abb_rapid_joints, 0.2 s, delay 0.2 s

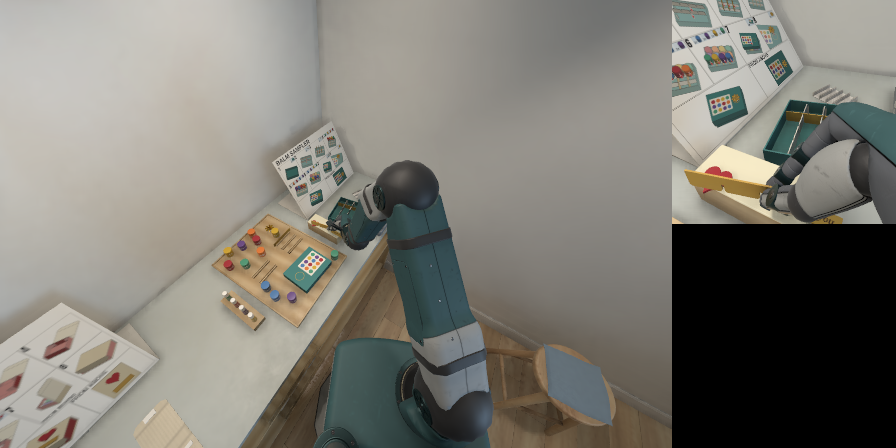R joints -26 44 117 -34 60, 573 296 95, 16 66 -73, 95 -30 -6, 0, tips 15 39 125, 17 51 126, 6 43 68. Torso joints 689. Base. Head 9 51. Camera 15 185 815, 62 10 -78, 16 -99 0
MoveAbsJ [-26.4,44.4,117.4,-33.8,59.8], vmax, fine, tool0;
g_MoveTo 0.0;
Set_thumb [15.0,38.9,125.1];
Set_index [16.6,51.3,125.6];
Set_middle [6.5,43.4,67.9];
Set_torso [689.2];
Set_base [0.0,0.0,0.0];
Set_head [9.1,51.0];

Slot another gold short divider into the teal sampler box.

MoveAbsJ [-19.2,49.6,101.7,-21.4,55.8], vmax, fine, tool0;
Set_thumb [15.2,44.4,122.8];
Set_index [16.8,47.3,124.6];
Set_middle [6.4,43.5,67.8];
